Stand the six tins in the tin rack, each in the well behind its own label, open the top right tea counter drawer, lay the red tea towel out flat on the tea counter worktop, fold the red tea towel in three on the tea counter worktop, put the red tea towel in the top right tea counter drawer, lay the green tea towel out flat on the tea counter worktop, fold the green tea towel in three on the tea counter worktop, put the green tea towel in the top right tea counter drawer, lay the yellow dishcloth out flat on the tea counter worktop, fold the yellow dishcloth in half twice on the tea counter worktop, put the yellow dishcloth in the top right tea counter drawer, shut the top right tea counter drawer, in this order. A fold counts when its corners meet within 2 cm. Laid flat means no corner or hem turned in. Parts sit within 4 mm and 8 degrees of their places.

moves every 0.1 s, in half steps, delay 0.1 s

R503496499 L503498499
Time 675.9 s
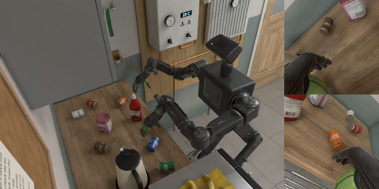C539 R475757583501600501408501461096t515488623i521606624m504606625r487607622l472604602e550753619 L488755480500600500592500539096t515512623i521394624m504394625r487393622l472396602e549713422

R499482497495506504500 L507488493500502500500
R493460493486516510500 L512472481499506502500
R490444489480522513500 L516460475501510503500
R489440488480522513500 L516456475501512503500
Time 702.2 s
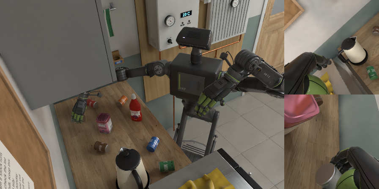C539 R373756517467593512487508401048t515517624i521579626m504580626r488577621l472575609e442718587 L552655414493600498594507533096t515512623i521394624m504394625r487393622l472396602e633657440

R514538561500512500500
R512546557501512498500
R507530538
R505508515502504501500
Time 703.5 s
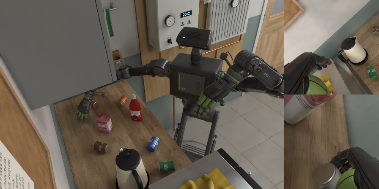C539 R375765528468593515479509403048t515517624i521579626m504579626r488577622l472575609e448723595 L552655414493600498594507533096t515512623i521394624m504394625r487393622l472396602e632657440

R503504499
R504504500498500499500
hold
hold
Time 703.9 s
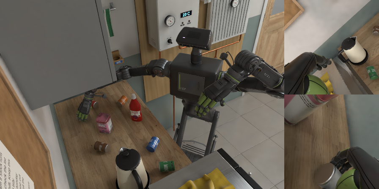C539 R375767528468594515480508402048t515517624i521579626m504579626r488577621l472575609e448724595 L552655414493600498594507533096t515512623i521394624m504394625r487393622l472396602e632657440

R502496501
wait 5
Rt501515498i500491499m500495499r500499500
Rt500501500i500499500m500499500r500499500
Rt500498500i500502500m500502500r500502500l500502500
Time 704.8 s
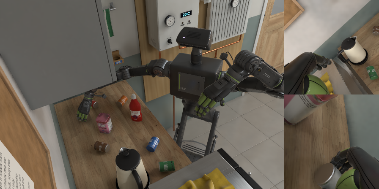C539 R375766528468594515480509402049t515516624i521579626m504579626r488577621l472575609e448724595 L552655414493600498594507533096t515512623i521394624m504394625r487393622l472396602e632657440

Rt500497500i500504500m500504500r500504500l500505500
Rt500491500i500509500m500509500r500510500l500512500
Rt500486500i500511500m500510500r500513500l500516499
Rt500491500i500506500r500509500
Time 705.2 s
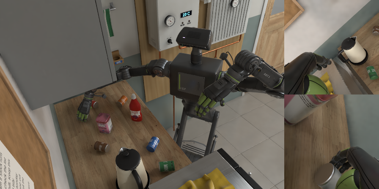C539 R375767528468594515480509402063t515509625i521587626m504586626r488585622l472585609e448724595 L552655414493600498594507533096t515512623i521394624m504394625r487393622l472396602e632657440

Rm500503499
hold
hold
R500498500499500497500
R493498503497502489500
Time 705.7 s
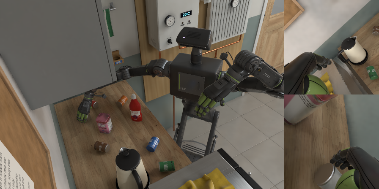C539 R375767528469594515480508402074t515502624i521591626m504591625r488591621l472593608e447724595 L552655414493600498594507533096t515512623i521394624m504394625r487393622l472396602e632657440

R486498503496502481500
R483496504493502477500
R483494504493502477500
R485496505495502478500
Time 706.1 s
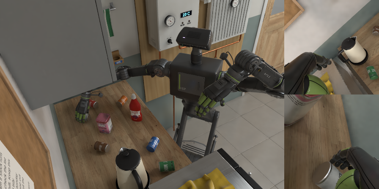C539 R372767528483598512480508402074t515502624i521591626m504591625r488591621l472593608e443721588 L552655414493600498594507533096t515512623i521394624m504394625r487393622l472396602e632657440

R485496505495502478500
R485498505494502480500
R490498501494500482500
hold
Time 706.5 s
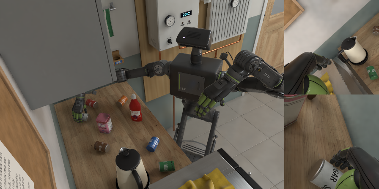C539 R369767529499600507479507402074t515502624i521591626m504591625r488591621l472593608e439721577 L552655414493600498594507533096t515512623i521394624m504394625r487393622l472396602e633657440

R502496501
hold
hold
hold
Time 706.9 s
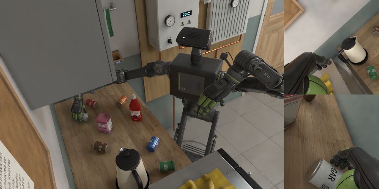C539 R368767529501600507480507402074t515502624i521591626m504591625r488591621l472593608e439720576 L552655414493600498594507533096t515512623i521394624m504394625r487393622l472396602e633657440

R498496503500502500500t500502500i500498500m500498500r499499500l500499501
R495494504t500507500r499496500l500496501
R498494503500502500500t500504500i500498500m500495500r500495500
Rt500504500i500497500m500495500r500495500l500496500
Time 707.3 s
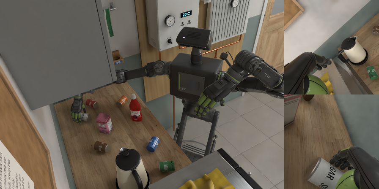C539 R367767530502600507479507403068t515506624i521589626m504589625r487588621l473588609e439720575 L552655414493600498594507533096t515512623i521394624m504394625r487393622l472396602e633657440

Rt500504500m500495500r500495500l500499499
Ri500497500m500495500r500495500l499501499
Rt500504500i500497500m500495500r500495500l499503498
Rt500504500i500497500m500495500r500495500l499503498
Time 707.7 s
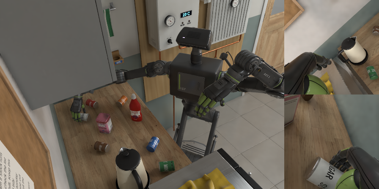C539 R367767530502600507478507403059t515510624i521586626m504583625r487582621l473583611e439720576 L552655414493600498594507533096t515512623i521394624m504394625r487393622l472396602e633657440

Rt500504500i500497500m500495500r500495500l499503498
Rt500504500i500496500m500495500r500495500l499508498
Rt500499500i500496500m500499500r501500500
Ri500496500m500501500r500501500
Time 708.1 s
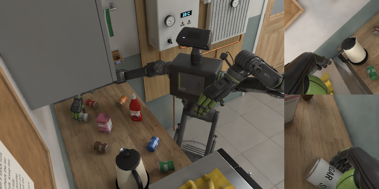C539 R367767530502600507478507403052t515513625i521581626m504578625r487577622l473586610e439720576 L552655414493600498594507533096t515512623i521394624m504394625r487393622l472396602e633657440

Ri500495500
Ri500495500
Rt500505500i500497500m500498500r500499500
Rt501519498i500492499m500495499r500498500
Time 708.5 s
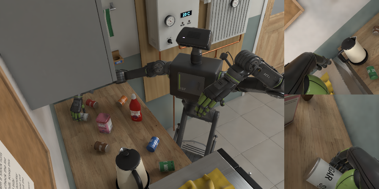C539 R367767530502600507478507403052t515511625i521577626m504579625r487578622l472590609e439720576 L552655414493600498594507533096t515512623i521394624m504394625r487393622l472396602e633657440

R503490502501500503500t502530494i500486497m500492498r500496499l500499500
R508458510505504510500t502532492i500483496m500492498r500496499
R513422520512510519500t502532492i500480496m500489498r500495499l500498500
R517408525516512524500l500498501
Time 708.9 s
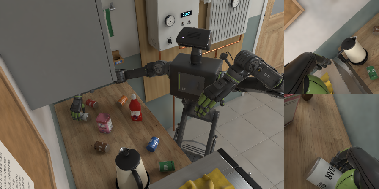C539 R367761531497599510476509403047t516515624i521578626m504578625r487577621l472589609e440716584 L552655414493600498594507533096t515512623i521394624m504394625r487393622l472396602e633657440

R518412521517510525500l500497501e511456554
R513420520519510526500t501532492l500498500e512482533
R510426522518512528500l500501500e507500519
R505428526518512528500l500501500
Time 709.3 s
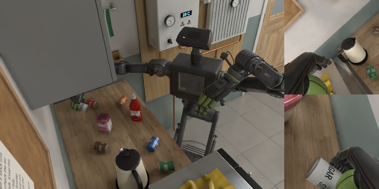C539 R369743536479595524466516407047t516515625i521577626m504577626r487577621l472586610e442711593 L552655414493600498594507533096t515512623i521394624m504394625r487393622l472396602e633657440

R504430528518514528500
R503432530518514528500l501500500
R504434531521512527500
R503440533521512527500
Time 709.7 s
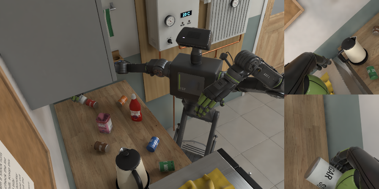C539 R369729542463584539453519414047t516515625i521577626m504577626r487577621l472588610e443712594 L552655414493600498594507533096t515512623i521394624m504394625r487393622l472396602e632657440

R500444533520512529500
R499450535518512528500
R501452536518512528500
R502458539519512526500
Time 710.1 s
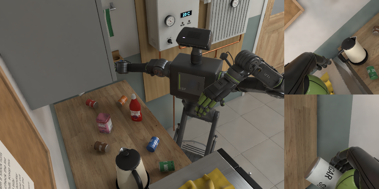C539 R368717550451569553442520421047t516515625i521577626m504577626r487577621l473588610e444713596 L552655414493600498594507533096t515512623i521394624m504394625r487393622l472396602e632657440

R502460542521512527500
R503460544520514529500t500532491m501490497r501496500l500501500
R503462549520514529500
R500466552518512528500
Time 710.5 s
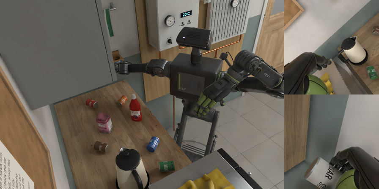C539 R367708559444549567431517430047t516515624i522577626m504577625r488577622l473588610e446717597 L552655414493600498594507533096t515512623i521394624m504394625r487393622l472396602e632657440

R499470554518512528500
R499472558520512529500
R497474562521512527500
R494482567519514526500
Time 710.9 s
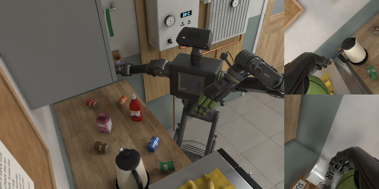C539 R367702570442530576423512437047t516515624i522577626m504577625r488577622l473588610e450722599 L552655414493600498594507533096t515512623i521394624m504394625r487393622l472396602e632657440

R490486572518514528500e529528521
R484492579518512528500e535530524
R481494583517510525500
R489498555511506516500
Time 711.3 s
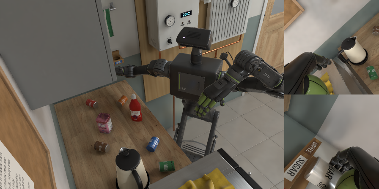C539 R363698588447505584416502446047t516515624i522577626m504577625r488577622l473588610e458731604 L552655414493600498594507533096t515512623i521394624m504394625r487393622l472396602e632657440

R497498520
R503496499502500501500
hold
R502496501
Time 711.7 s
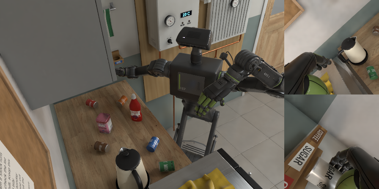C539 R362698593448499585415500448047t516515624i522577626m504577625r488577622l473588610e459732605 L552655414493600498594507533096t515512623i521394624m504394625r487393622l472396602e632657440

R494498513498500496500
R487498525496500495500
R482498529496500495500
R483496527496500495500
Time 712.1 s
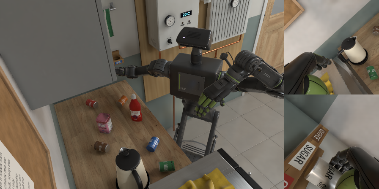C539 R359698596448502585415502448047t516515624i522577626m504577625r488577622l473588610e458731605 L552655414493600498594507533096t515512623i521394624m504394625r487393622l472396602e632657440

R492496516498500496500
hold
hold
hold
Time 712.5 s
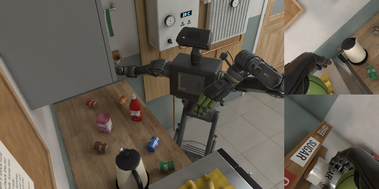C539 R357698599448505585415503448047t516515624i522577626m504577625r488577622l473588610e458730605 L552655414493600498594507533096t515512623i521394624m504394625r487393622l472396602e632657440

hold
R503502502
R503506502
R503506502
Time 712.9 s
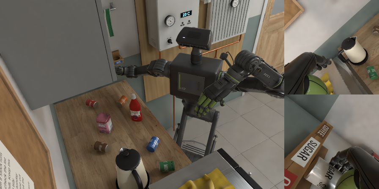C539 R357700599448505585415503448047t516515624i522577626m504577625r488577622l473588610e458731605 L552655414493600498594507533096t515512623i521394624m504394625r487393622l472396602e632657440

R503506499
R503506499
R503506502
R503508502
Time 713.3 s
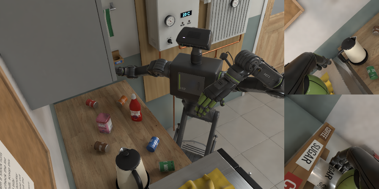C539 R357701599448504585415503448047t516515624i522577626m504577625r488577622l473588610e459732605 L552655414493600498594507533096t515512623i521394624m504394625r487393622l472396602e632657440

R503512502
R502496504
hold
hold
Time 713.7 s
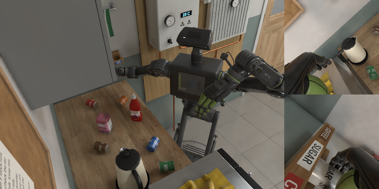C539 R357701599448504585415503448047t515515624i522577626m504577625r488577622l473588610e459732605 L552655414493600498594507533096t515512623i521394624m504394625r487393622l472396602e632657440

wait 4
R503498502
hold
R503500502
R502498501
R503496499
hold
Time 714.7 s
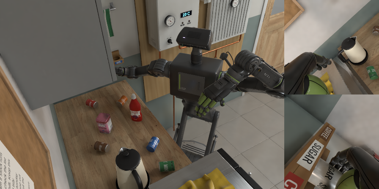C539 R357701599448504585415503448047t515515624i522577626m504577625r488577622l473588610e459732605 L552655414493600498594507533096t515512623i521394624m504394625r487393622l472396602e632657440

R501494503
R501492506
R503494502
R508492498
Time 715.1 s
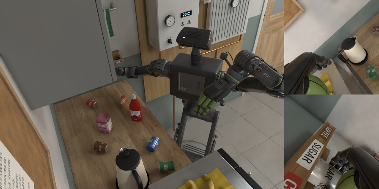C539 R357701599448505586415503448047t515515624i522577626m504577625r488577622l473588610e458731605 L552655414493600498594507533096t515512623i521394624m504394625r487393622l472396602e632657440

Rt502532492i498481495r500495499
hold
R504498500
R503500502
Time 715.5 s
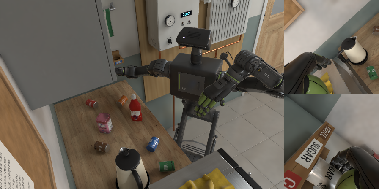C539 R358700599448505585415503448047t516515624i520577625m504577625r488576622l473588610e459732605 L552655414493600498594507533096t515512623i521394624m504394625r487393622l472396602e632657440

R503502502
hold
R504500500
R502502501
